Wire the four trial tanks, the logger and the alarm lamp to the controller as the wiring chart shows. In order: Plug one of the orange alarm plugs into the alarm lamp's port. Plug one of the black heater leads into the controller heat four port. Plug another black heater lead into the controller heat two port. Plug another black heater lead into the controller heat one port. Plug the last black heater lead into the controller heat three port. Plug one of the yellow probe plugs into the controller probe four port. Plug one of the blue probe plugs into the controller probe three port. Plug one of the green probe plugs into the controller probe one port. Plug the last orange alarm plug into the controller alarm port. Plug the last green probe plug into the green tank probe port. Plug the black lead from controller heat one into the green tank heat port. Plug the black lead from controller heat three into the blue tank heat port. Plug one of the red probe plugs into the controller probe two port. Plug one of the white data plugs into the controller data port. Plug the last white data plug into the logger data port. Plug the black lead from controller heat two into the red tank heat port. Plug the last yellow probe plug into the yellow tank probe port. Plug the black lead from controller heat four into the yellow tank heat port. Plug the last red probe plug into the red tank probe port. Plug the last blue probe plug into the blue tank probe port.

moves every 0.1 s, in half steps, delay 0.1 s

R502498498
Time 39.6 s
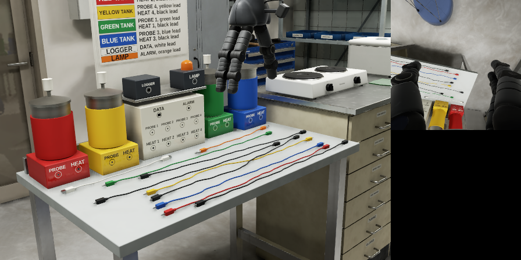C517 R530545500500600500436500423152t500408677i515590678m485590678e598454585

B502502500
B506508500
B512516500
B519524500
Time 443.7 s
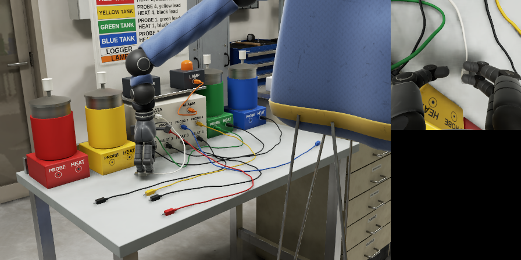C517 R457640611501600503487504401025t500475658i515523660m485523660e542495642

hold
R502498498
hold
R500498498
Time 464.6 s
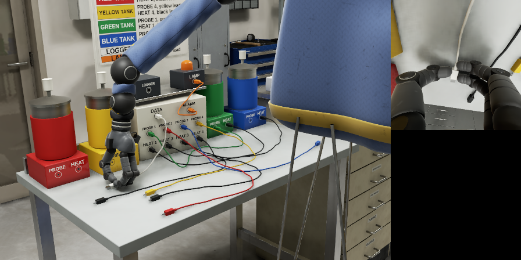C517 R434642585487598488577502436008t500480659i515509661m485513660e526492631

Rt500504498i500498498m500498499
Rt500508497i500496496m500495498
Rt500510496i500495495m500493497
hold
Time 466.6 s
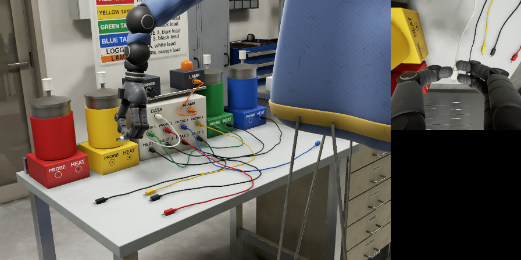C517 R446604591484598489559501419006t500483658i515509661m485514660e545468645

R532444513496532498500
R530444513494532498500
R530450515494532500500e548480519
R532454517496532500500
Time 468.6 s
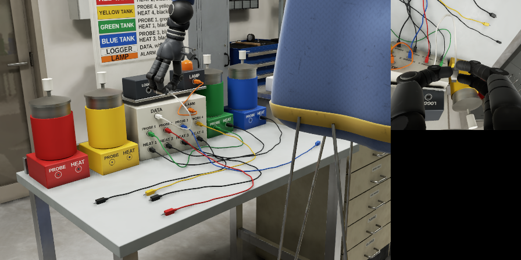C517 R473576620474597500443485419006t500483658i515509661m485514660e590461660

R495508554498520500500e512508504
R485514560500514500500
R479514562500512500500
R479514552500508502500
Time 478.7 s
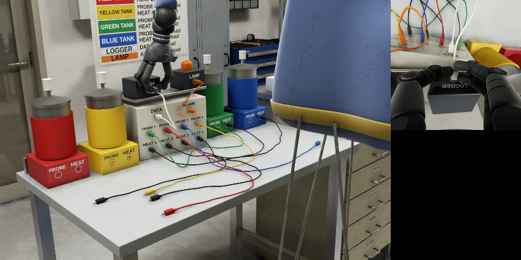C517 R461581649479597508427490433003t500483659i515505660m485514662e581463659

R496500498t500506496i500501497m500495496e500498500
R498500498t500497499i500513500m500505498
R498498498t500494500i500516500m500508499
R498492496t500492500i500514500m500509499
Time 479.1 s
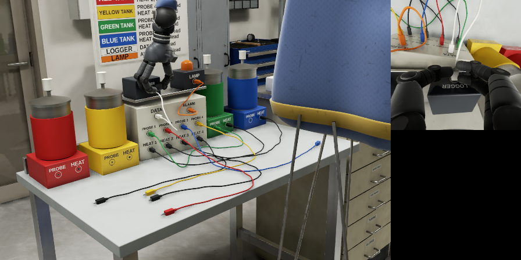C517 R461581650479597508426489433008t500483658i515512659m485515660e581463659

R500484494t500494501i500508500m500505500
R504476494t500498500i500502500
R506474492
R508474490t500501500
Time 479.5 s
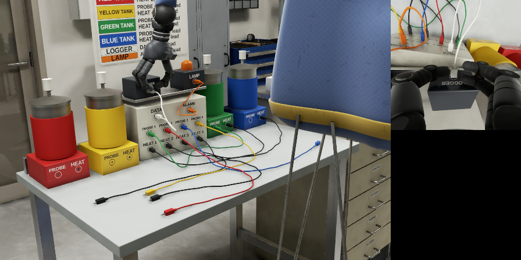C517 R461578649479597508427489433023t500476659i515522660m485522660e581461659

R508474486500498500500
R503474472500490500500
R499478454502482500500
R493482426502476498500e480486492
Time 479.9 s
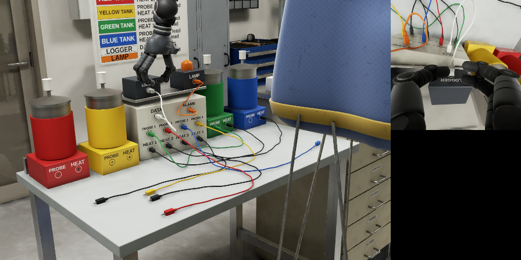C517 R462573645478597507430489429023t500477659i515522660m485522660e583459659

R486484402502474498500
R478484390502474500500
R474486391502474500500e450488483
R474492403502472498500
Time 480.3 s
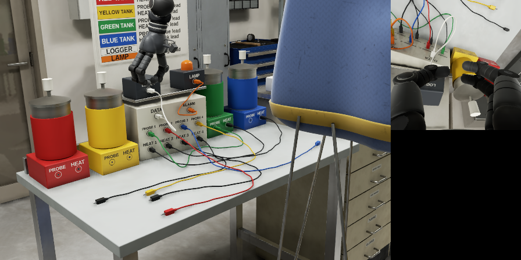C517 R459570625477597505445491417022t500477659i515522660m485522660e577456657

R476496418502472498500
R479504428502470500500
R479512432502466500500
R477520436502466498500e456508483
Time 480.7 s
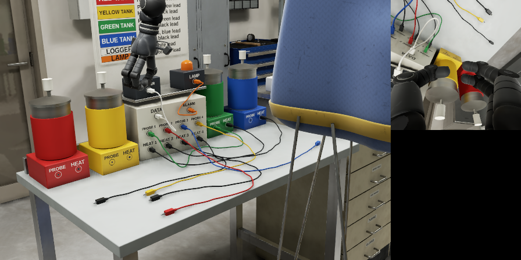C517 R453571608477597502464494407022t500477659i515522660m485522660e566454653

R475526436502466498500
R473534437502466500500
R475540438502466500500
R477544440502466500500e454524481
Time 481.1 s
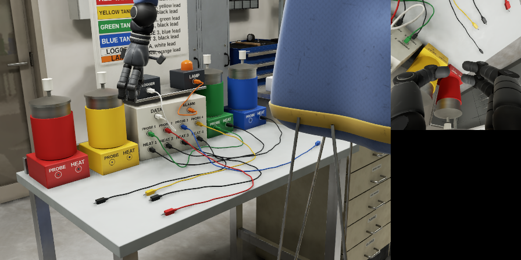C517 R448578594478598498489496401022t500477659i515522660m485522660e555456648

R477546442502468500500
R475548446504468500500
R475548448504466502500
R477552448502466500500
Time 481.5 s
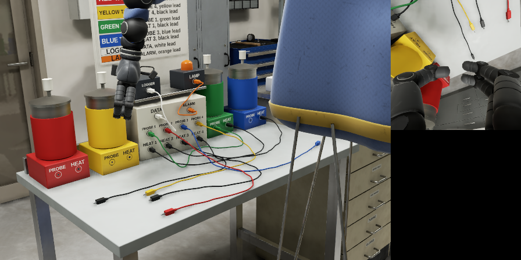C517 R442588583480598495515498401022t500477659i515522660m485522660e544461643

R477552452502466500500e453528473
R477554450504468500500
R475552450504470502500
R475558448502472500500
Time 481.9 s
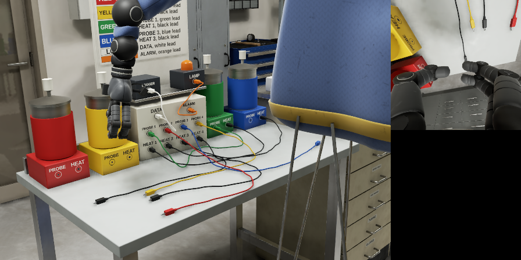C517 R437600572482598492539500408022t500477659i515522660m485522660e533467636

R475560448502472500500
R475564448502472500500e449538459
R477568452502474502500
R479564464502474502500
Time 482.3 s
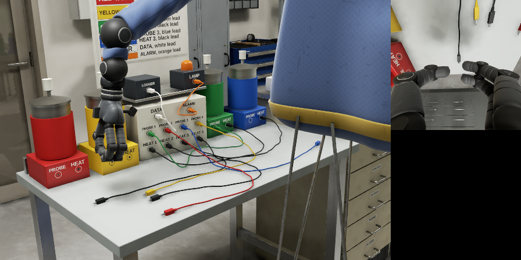C517 R431615562485598490557500418022t500477659i515522660m485522660e522475628

R485562474502474500500
R494554486502480500500
R500548492502488502500
R504540498502494502500e492526490
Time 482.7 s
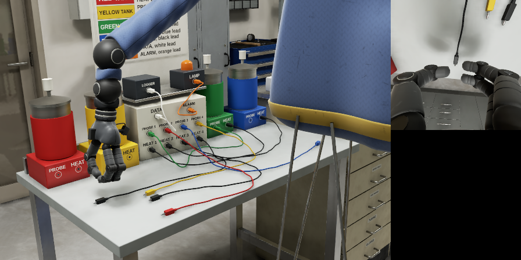C517 R429628557487598489570501429022t500477659i515522660m485522660e515483621

R502530498502496502500
R502520496500496500500
R502512496500498500500
hold
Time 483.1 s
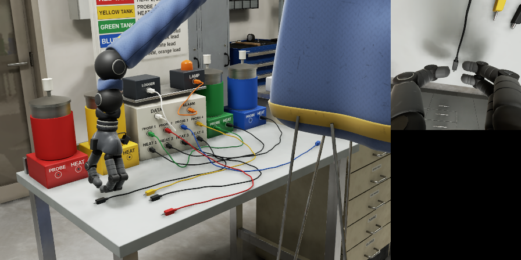C517 R429634557487598489572502431022t500477659i515522660m485522660e514487620

hold
R502498498
hold
hold
hold
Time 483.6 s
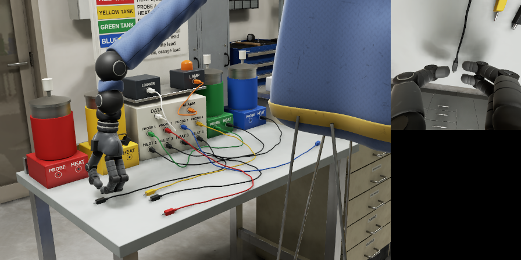C517 R429635557486598489572502431022t500477659i515522660m485522660e514488620

R500502496
R500506496
R498512496
R498516496
R498518496502498500500
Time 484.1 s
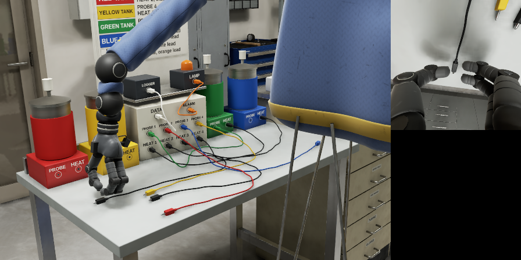C517 R429637557487598489572502431022t500477659i515522660m485522660e513489619

R500516498
R500514498
R502512498
R502510498
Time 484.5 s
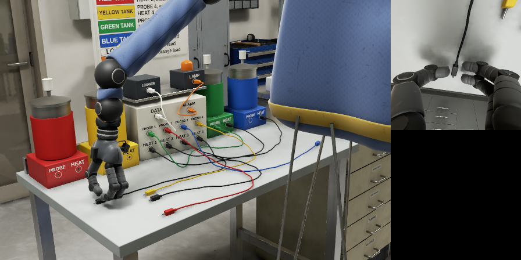C517 R429641557487599489573502432022t500477659i515522660m485522660e512492618

R500508498
R500504498
R500500498
hold
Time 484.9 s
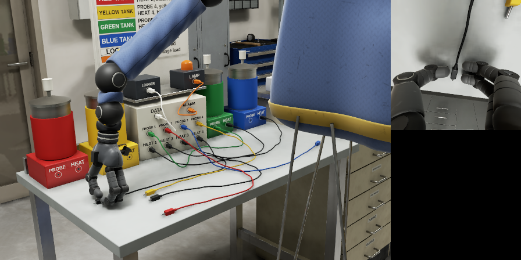C517 R429643557487599489573502432022t500477659i515522660m485522660e512494618

hold
Rt500505500i500495500m500495500
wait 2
Rt500503500i500495500m500495500
Rt500503500i500495500m500495500
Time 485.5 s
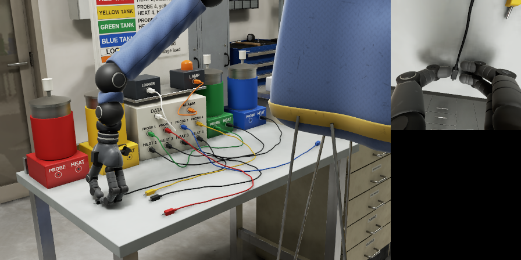C517 R429643557487599489573502432014t500481659i515517660m485518660e512494618

Rt500503500
Rt500504500i500495500m500495500
Rt500500499i500499500m500499500
Rt500503497i500497498m500497498
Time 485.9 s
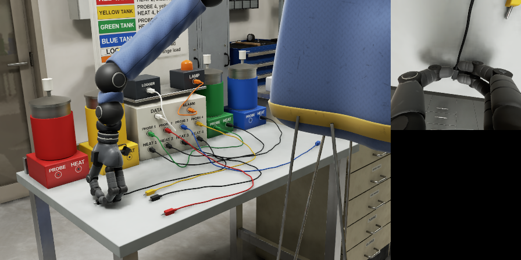C517 R429643557487599489573503432007t500484659i515513660m485513660e512494618

Rt500507496i500494497m500494497
Rt500508496i500494497
hold
hold
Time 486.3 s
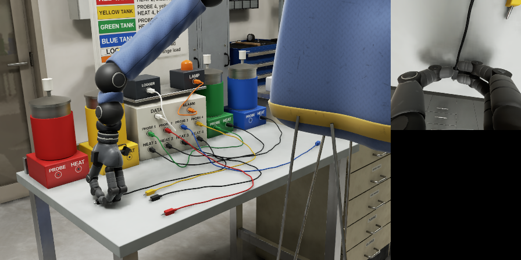C517 R429643557487599489573502432005t500484658i515512660m485513660e512494618

Rm500494497
hold
hold
hold
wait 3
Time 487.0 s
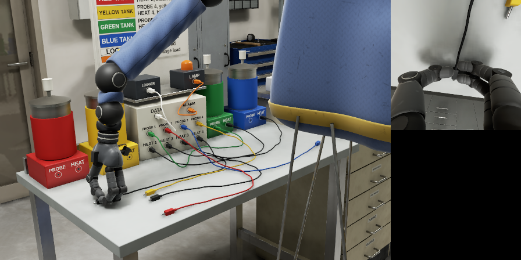C517 R429643557487599489573502432005t500484658i515512660m485513660e512494618

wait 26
R500494498
R500488498
R500482498
R500476498
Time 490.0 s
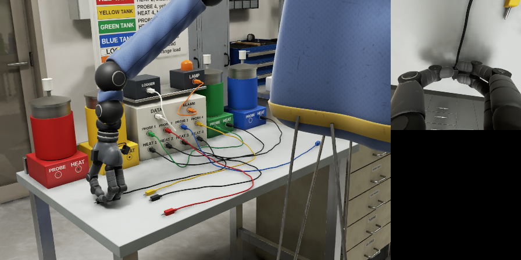C517 R429641557487599489573503432005t500485658i515511659m485513660e513493618

R500472498500506500500
R500470498502512500500
R500472500504520500500
R500470502504528500500
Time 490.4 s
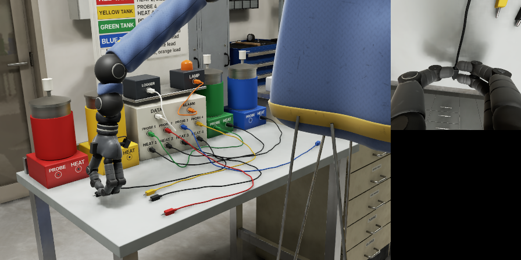C517 R429636557486599491569503427005t500485658i515511659m485513660e513490619

R500470504504532500500
R498472508506532498500
R496474508506532498500
R496476508506532500500
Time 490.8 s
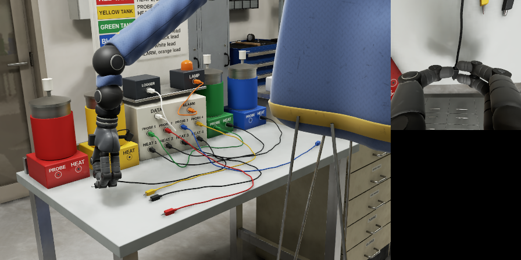C517 R428630559485599498550506413005t500485658i515511659m485513660e514489620

R496482510506532500500
R494486510506532500500e488500488
R496490508506532500500
R496492510506532500500
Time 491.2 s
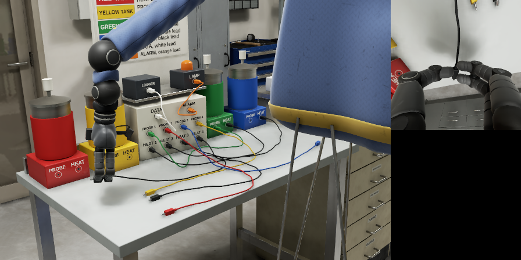C517 R427627562485599505527509404005t500485658i515511659m485513660e513488619

R496494510506532500500
R496498510506532498500
R494496510506532500500
R494496510506532500500
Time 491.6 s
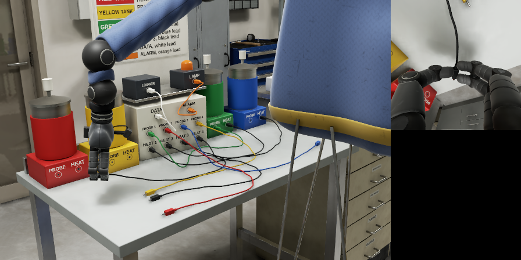C517 R427626565488599512503512401005t500485658i515511659m485513660e511490616

R496496510506532500500e482508478
R496496510506532500500
R494496512506532500500
R492496512506532500500
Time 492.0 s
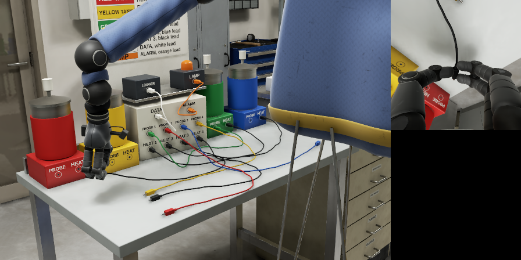C517 R426626568491598518479516403005t500485658i515511659m485513660e508491613

R490496512506532500500
R488498514506534498500
R488498516506532498500e477510468
R484498516508530500500e473492465
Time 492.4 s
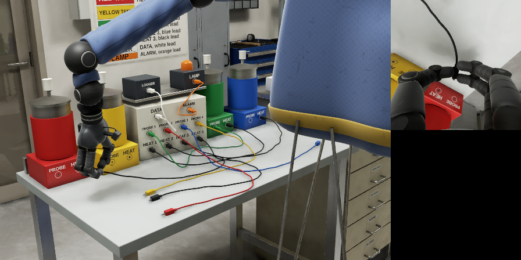C517 R423626572497597523457519412005t500485658i515511659m485513660e505494609

R475504527506528500500e471488461
R467516535504524500500
R461524545504524500500
R461532545506522500500
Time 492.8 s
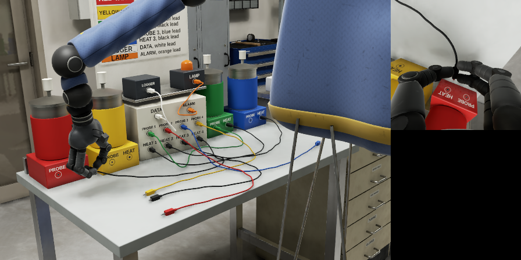C517 R418628579503596527440523423005t500485658i515511659m485513660e500493602

R465522541504514502500
R473514529502506502500
R482508524
R490504514e492506486
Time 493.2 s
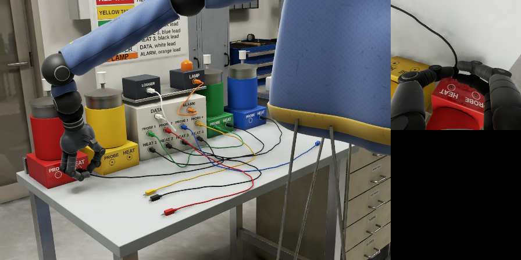C517 R410633588505596528433524430005t500485658i515511659m485513660e496499595

R494502508
R496498504
hold
R500498498
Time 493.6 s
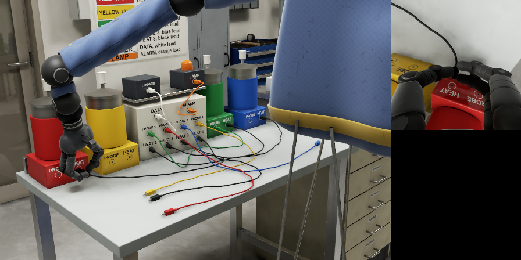C517 R409634590505596528433524430005t500485658i515511659m485513660e496499594

hold
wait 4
R500496500
R498496502
R496496504500502500500
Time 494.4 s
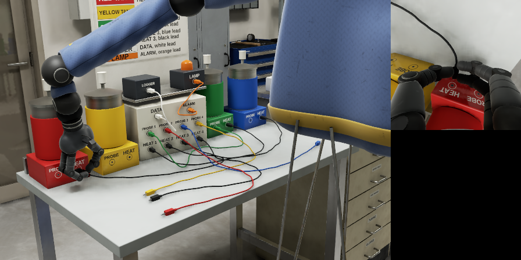C517 R409634590505596528433524430005t500485658i515511659m485513660e496499594

R494496504
R494496506502502500500
R494496506
R494496506500502500500
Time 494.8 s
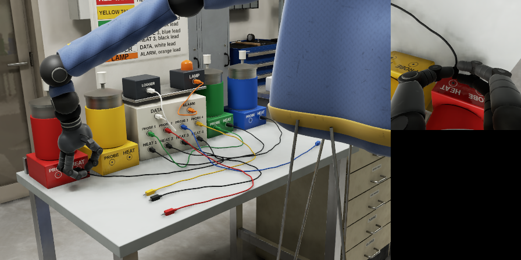C517 R408634592505596529432524431005t500485658i515511659m485513660e495500593

R496496504
R496498504
R496498504
R496498502
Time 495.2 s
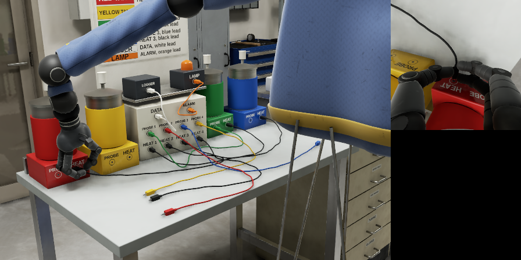C517 R406634594505596528432524431005t500485658i515511659m485513660e495500592

R498496502
hold
R500496500
R498498500
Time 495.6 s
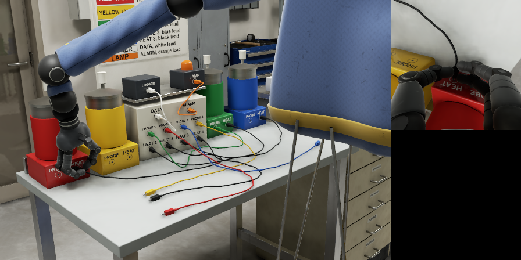C517 R406634594505596528432524431005t500485658i515511659m485513660e495500592

R498498498
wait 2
Rt500511494i500492496m500490495
Rt500514492i500490495m500488494
R500496498i500489494
R500496500m500487493
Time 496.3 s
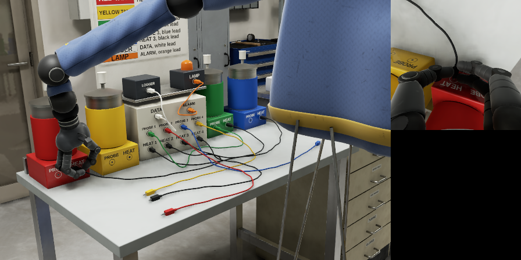C517 R406634594505596528432524431004t500485658i515511660m485513660e494501592

R498498500t500515491
R498498502i500488494
R498498502
R496498504
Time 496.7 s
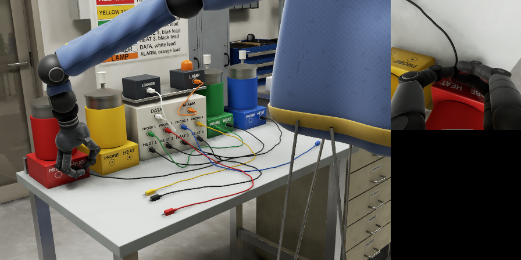C517 R405634595505596528432524431004t500485659i515511660m485513661e494501592

R496500504
R496500504
R496498504
R494498506
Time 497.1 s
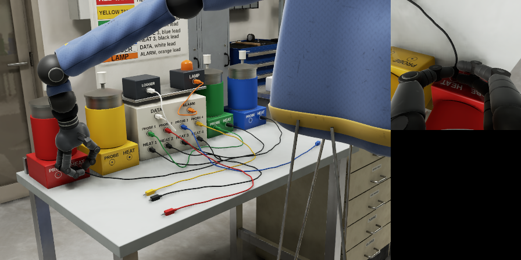C517 R405634595505596528432524431004t500485659i515511660m485513661e494501591

R494498508
hold
R496498504
hold
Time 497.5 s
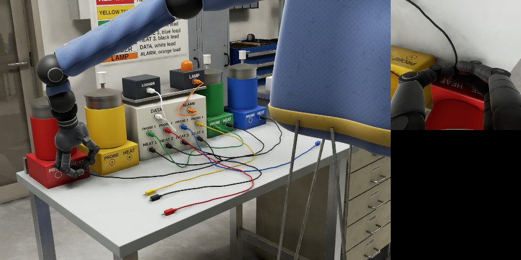C517 R404634596505596528432524431004t500485659i515511660m485513661e494501591

hold
Rt500514492i500489494
R498498502t500510494i500492495m500490495
R500498500t500508495i500494496m500492496
Rt500507497i500495497m500493497
R502498500t500506498i500496498m500494498
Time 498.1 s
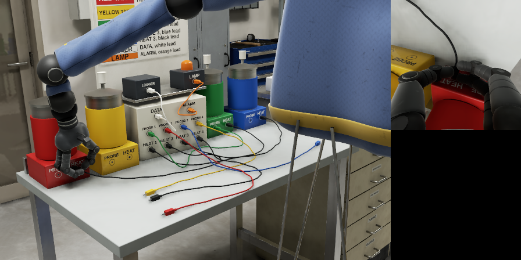C517 R404634596505596528432524431004t500485659i515511660m485513661e494501591

Rt500505498i500497498m500495498
Rt500504498
Ri500497498m500495498
R502498498t500503498m500496498
Ri500498498
R504498496500502500500
Ri500498499
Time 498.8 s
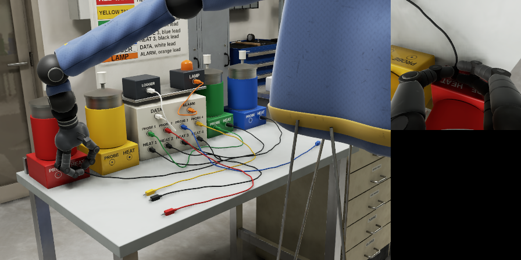C517 R404634596505596528432524431004t500485659i515511661m485513661e494501591

hold
hold
R504498496t500501499i500499499m500498499
Rt500499500i500500499m500499500
R504498496t500498500i500502500m500502500
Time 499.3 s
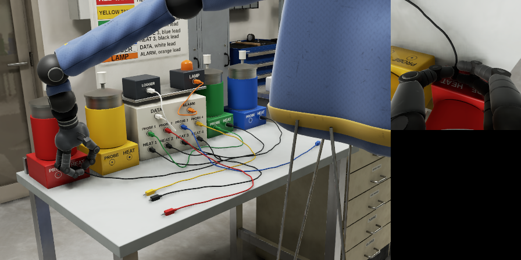C517 R405634596505596528431524432005t500485659i515511660m485513661e494501591

Rt500497500i500503500m500503500
Rt500496500i500505500m500505500
Rt500494500i500508500m500507500
Rt500496500m500505499
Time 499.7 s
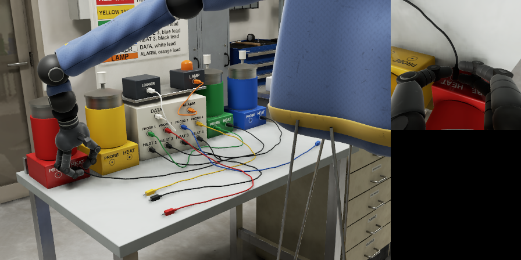C517 R405634596505596528431524432012t500481659i515515660m485517661e494501592

hold
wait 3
Rm500499500
R502494496
R500490494t500501500
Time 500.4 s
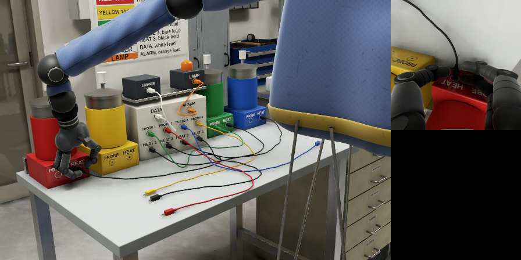C517 R405634596505596528431524432020t500478659i515520660m485521660e494501591

R500484492
R502480488
R506476484
R510470482500498500500
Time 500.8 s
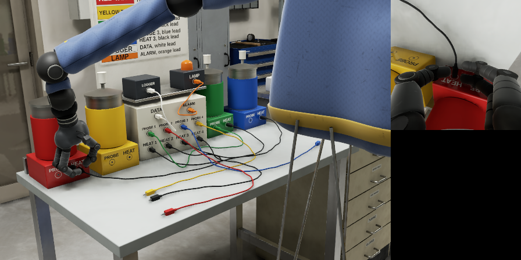C517 R405631594505596528431524432019t500479659i515520660m485520660e494499592

R518464476500490500500
R527458467498480500500e517460534
R541454461496470498500
R551450461494466498500
